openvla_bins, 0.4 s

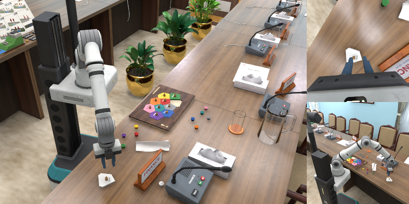R -196 274 1341, -2 80 60, 95 -17 26, 30. Base. Camera 1105, 3 -80 -59

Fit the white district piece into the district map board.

121 154 126 128 142 138 69 128 128 128
